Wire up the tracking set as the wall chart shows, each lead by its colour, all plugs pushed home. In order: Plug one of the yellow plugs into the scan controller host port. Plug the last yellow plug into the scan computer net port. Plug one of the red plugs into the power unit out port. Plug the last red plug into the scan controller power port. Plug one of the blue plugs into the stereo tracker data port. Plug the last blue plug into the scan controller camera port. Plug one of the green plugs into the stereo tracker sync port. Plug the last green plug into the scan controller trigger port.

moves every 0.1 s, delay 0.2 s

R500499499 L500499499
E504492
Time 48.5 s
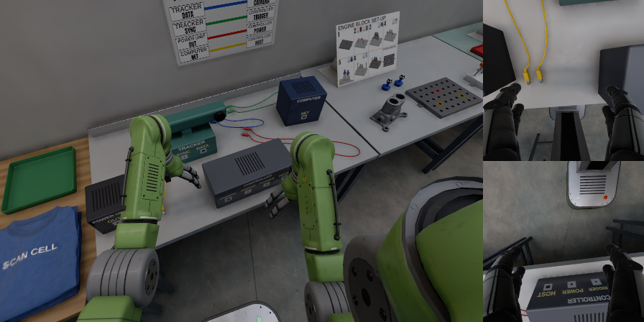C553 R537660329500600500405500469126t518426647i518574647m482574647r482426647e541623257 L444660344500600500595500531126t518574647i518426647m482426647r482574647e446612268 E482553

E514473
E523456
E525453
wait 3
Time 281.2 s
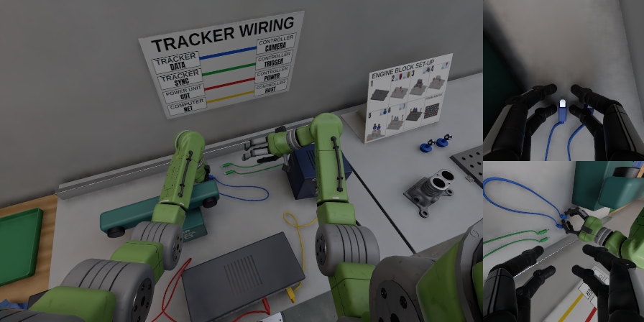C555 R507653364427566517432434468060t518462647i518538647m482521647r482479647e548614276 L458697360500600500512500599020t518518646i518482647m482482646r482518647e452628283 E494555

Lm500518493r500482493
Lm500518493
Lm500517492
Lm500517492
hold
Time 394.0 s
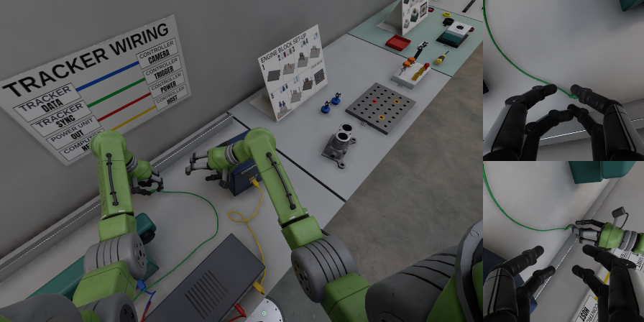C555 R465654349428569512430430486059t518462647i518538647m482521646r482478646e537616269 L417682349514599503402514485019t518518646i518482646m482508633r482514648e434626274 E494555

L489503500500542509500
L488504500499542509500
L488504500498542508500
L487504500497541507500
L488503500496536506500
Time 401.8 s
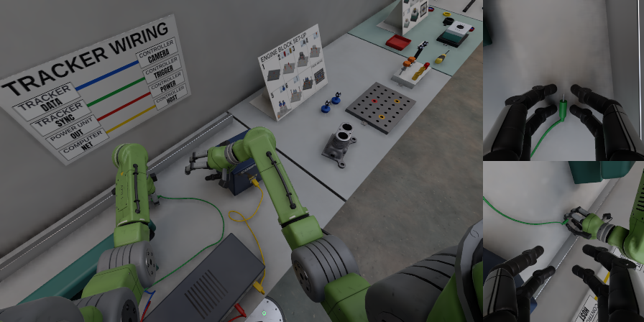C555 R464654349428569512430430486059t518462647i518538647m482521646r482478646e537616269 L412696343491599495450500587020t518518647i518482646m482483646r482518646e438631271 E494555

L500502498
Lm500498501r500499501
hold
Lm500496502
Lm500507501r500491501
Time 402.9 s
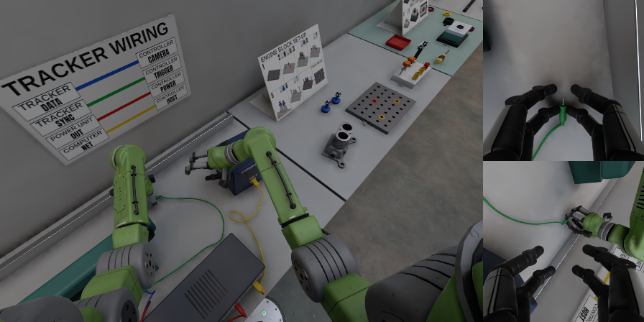C555 R464654349428569512430430486059t518462647i518538647m482521646r482478646e537616269 L411696342491599495451500587020t518518647i518482646m482488645r482512645e438632271 E494555

hold
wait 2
R493512492499499500500 L501497499
R486525484497497500500 L501494500
R483532480496496499500 L503489501500497500500
R484527482497497499500 L505486501501493499500
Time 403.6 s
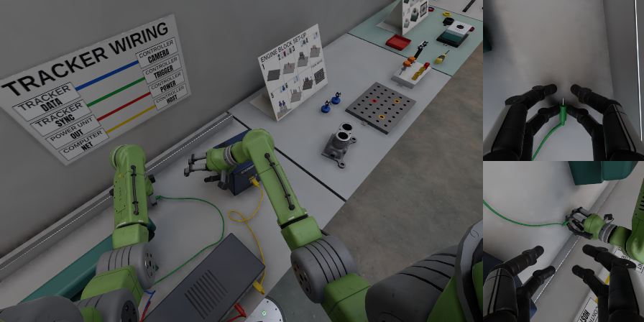C555 R462659346428569510430430487059t518462647i518538647m482521646r482478646e537617269 L411695342491599495451500587020t518518647i518482646m482488645r482512646e438632271 E494555

R491517488 L507485502503481497500
L509487503504469495500
L510488504504462493500
R501499499 L510490504503459492500
L510492503501459492500
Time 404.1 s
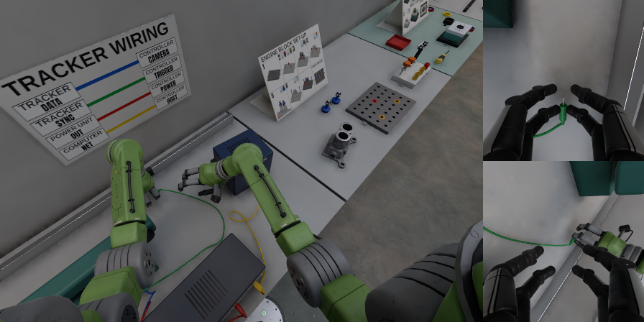C555 R457666341429570506430430487059t518462647i518538647m482521646r482478646e536619268 L415689344499600498421500562020t518518647i518482646m482488645r482512646e438630271 E494555

L510492504500459492500
L510492504499459491500
L510493504499458491500
L510494503497459491500
L510494504496459490500
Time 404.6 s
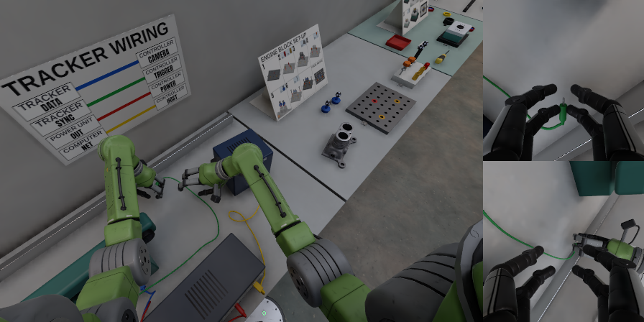C555 R457666341429570506430430487059t518462647i518538647m482521646r482478646e536619268 L420685346513599503401513493020t518518647i518482646m482488645r482512646e436627271 E494555

L510494503495459489500
L510494503494460489500
L510494504492461489500
L509494504491461489500
L509494503490461488500
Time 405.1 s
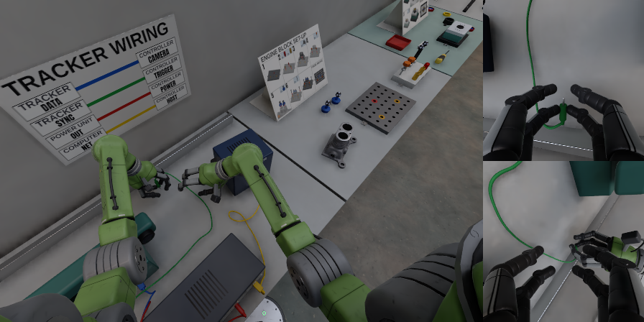C555 R457666341429570506430430487059t518462647i518538647m482521646r482478646e536619268 L426682349527596507434524429020t518518647i518482646m482488645r482512646e435624272 E494555

L509494503490461488500
L510494503488461487500
L510494503487462487500
L510494503486463486500
L509495503485464486500
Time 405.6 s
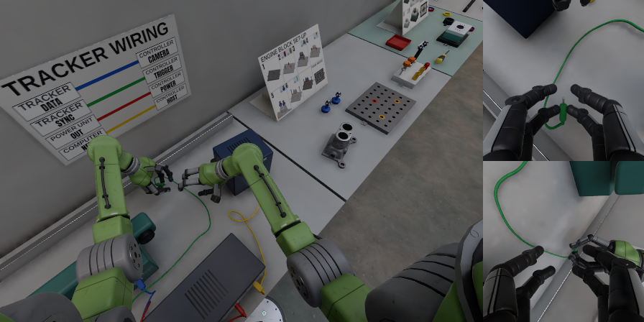C555 R457666341429570506430430487059t518462647i518538647m482521646r482478646e536619268 L431680351541590512500514401020t518518647i518482646m482488645r482512646e433621272 E494555

L510494504483464486500
L510494504482464486500
L511494504482465485500
L511494503481466485500
L512493504480467485500
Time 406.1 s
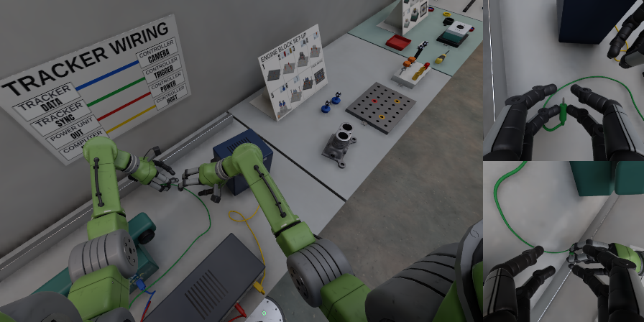C555 R457666341429570506430430487059t518462647i518538647m482521646r482478646e536619268 L436677354554583517558478422020t518518647i518482646m482488645r482512646e432617272 E494555

L512493504479468484500
L513493505478469484500
L513492505478470484500
L513492505480474486500
L511494503484480489500
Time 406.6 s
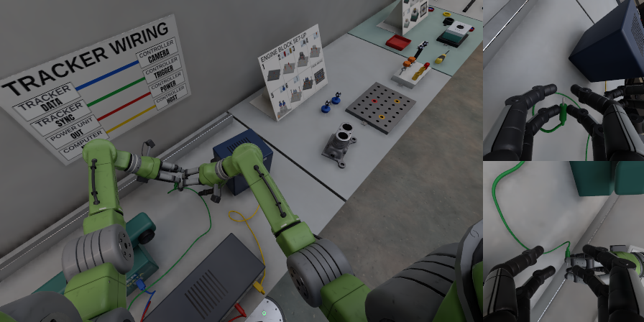C555 R457666341429570506430430487059t518462647i518538647m482521646r482478646e536619268 L442673357565573521576439478020t518518647i518482646m482488645r482512646e431613274 E494555

L507495502491489493500
L503498500
hold
hold
R492506500499500500500
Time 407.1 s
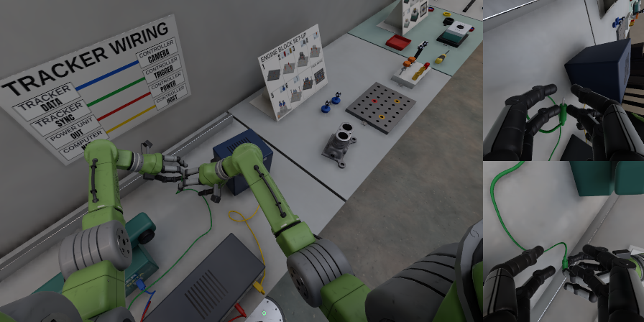C555 R457666341429570506430430487059t518462647i518538647m482521646r482478646e536619268 L445672358569569522570429502020t518518647i518482646m482488645r482512646e431611275 E494555

R485511500498501500500
R482514500
R484513501
R488511500
R492508500
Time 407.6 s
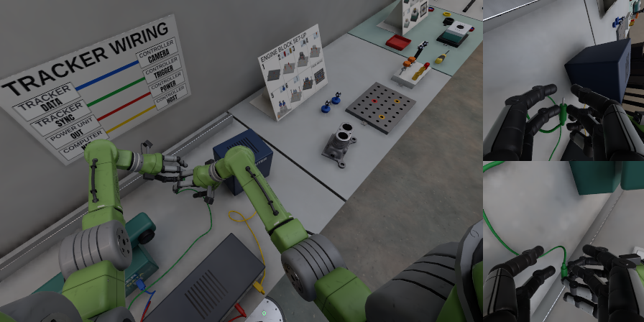C555 R451672342429570505430430489059t518462647i518538647m482521646r482478646e532620271 L445672358569569522570429502020t518518647i518482646m482488645r482512646e431611275 E494555

R496504499
hold
hold
hold
hold
Rm500492500r500509501
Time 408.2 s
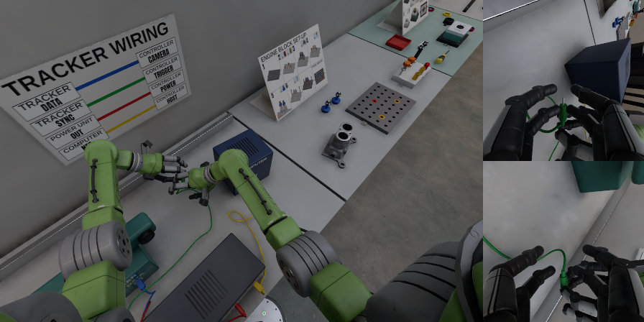C555 R448674342429570505430430489059t518462647i518538647m482521646r482478646e531620272 L445672358569569522570429502020t518518647i518482646m482488645r482512646e431611275 E494555

Rm500484495r500516496
Rm500483495r500517495
Rm500484494r500517493
Rm500485494r500516493
Rm500484492r500517491
hold
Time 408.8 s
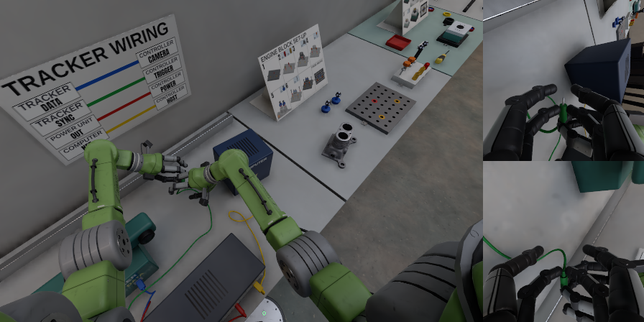C555 R448674342429570505430430489059t518462647i518538647m482509644r482491644e531620272 L445672358569569522570429502020t518518647i518482646m482488645r482512646e431611275 E494555

hold
hold
Lm500490500r500508500
Lm500492498r500510499
Lm500492498
Lm500496501r500504501
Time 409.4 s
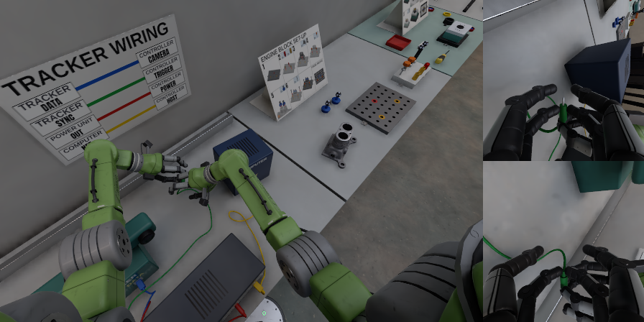C555 R448674342429570505430430489059t518462647i518538647m482509644r482491644e531620272 L445672358569569522570429502020t518518647i518482646m482483644r482517645e431611275 E494555

Lm500500503r500499502
Lm500502503r500497502
hold
Lm500502501r500498500
hold
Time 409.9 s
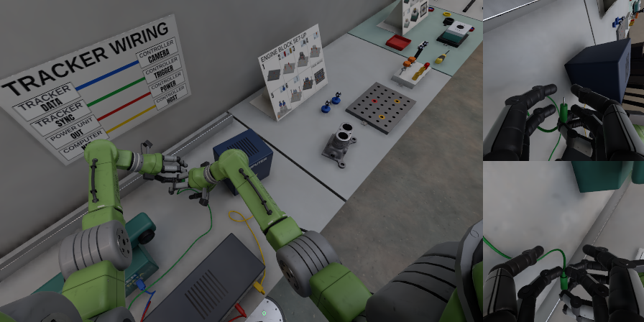C555 R448674342429570505430430489059t518462647i518538647m482508644r482491644e531620272 L445672358569569522570429502020t518518647i518482646m482482646r482519647e431611275 E494555

hold
L493490496
L485479493
L480467492503500501500
R502497500 L481460492506500501500
R509487506501500499500 L484454492509500501500
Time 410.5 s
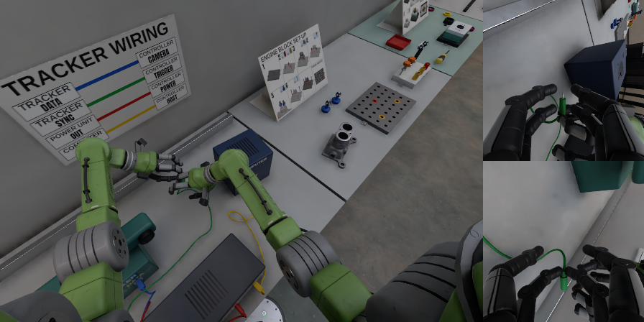C555 R448674342429570505430430489059t518462647i518538647m482508644r482491644e531620272 L440665356568569523571429501020t518518647i518482646m482482647r482518647e430608272 E494555

R517475514503501497500 L489452493511500501500
R524463521504501495500 L493451494512500501500
R528458524505501493500 L494453495511501501500
R530455526506501492500 L495460496509501500500e499495494
R529456526506501492500 L496469497506501500500e498501497
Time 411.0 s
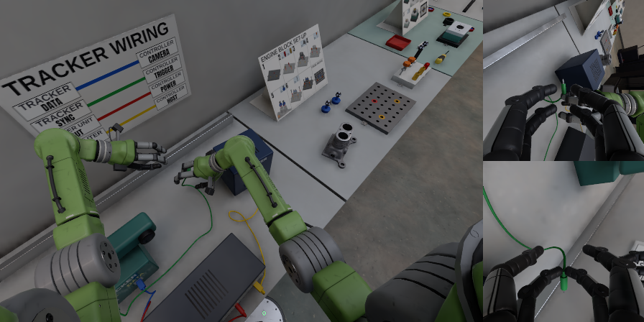C555 R457661350433574510426435486059t518462647i518538647m482508644r482491644e532616275 L433641354567565536573432488020t518518647i518482646m482482647r482518647e431603264 E494555

R525462523505501493500 L498483498e499503500
R520470518503501495500 L500493499
R512483510
R505492503501500499500
hold
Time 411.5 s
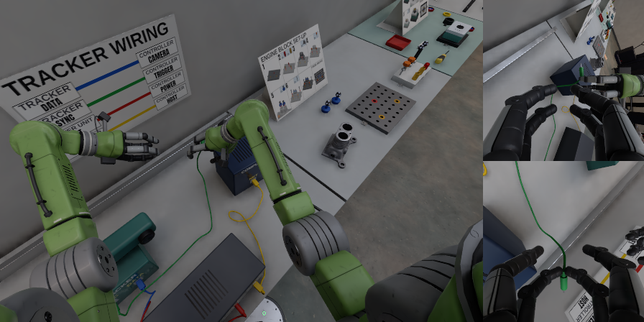C555 R468644361441579516419443483059t518462647i518538647m482508644r482491644e533609280 L432633353567563539573433484020t518518647i518482646m482482647r482518647e431603263 E494555

hold
hold
hold
B498500501
B493500505
B485501510
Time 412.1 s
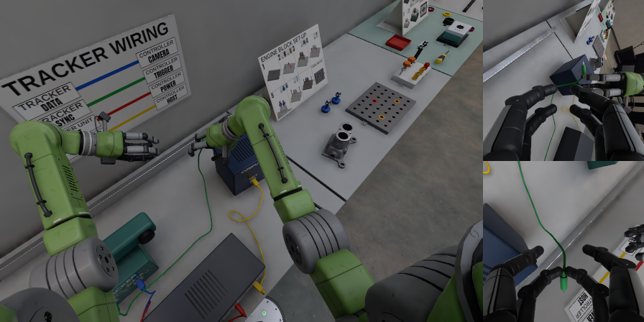C555 R468644361441579516419444482059t518462647i518538647m482508644r482491644e533609280 L432633353567563539572433484020t518518647i518482646m482482647r482518647e430603263 E494555

B476501516
B467501522
B458500528
B451501533
B445501537
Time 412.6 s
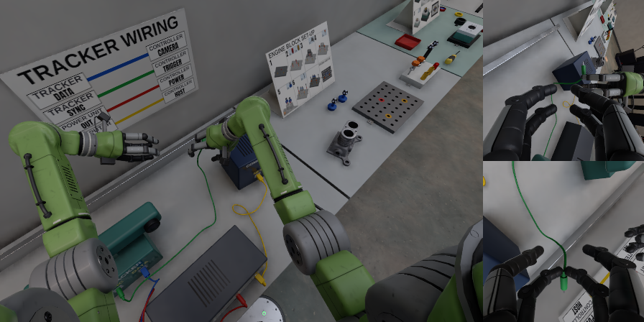C555 R468644360441579516419444483059t518462647i518538647m482508644r482491644e533609275 L432633352567563539572433484020t518518647i518482646m482482647r482518647e431603258 E494555

B440501540
B435500543
B431500546
B428500549
B426500550
